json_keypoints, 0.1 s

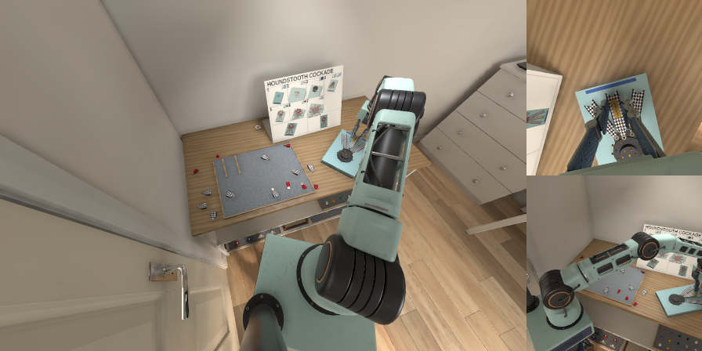R 720 -184 62, 10 -5 -99, -39 -92 1, 25. Base. Camera -13 150 730, 50 11 -86, 22 -98 0
{"arm": {"points": [708.2, -178.2, 181.2, 729.2, -163.5, 61.8, 711.5, -204.7, 62.1]}, "base": [0.0, 0.0, 0.000]}

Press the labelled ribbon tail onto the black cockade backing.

{"arm": {"points": [707.9, -179.0, 177.8, 724.7, -175.4, 58.6, 716.8, -193.8, 58.6]}, "base": [-0.1, -0.2, 0.000]}
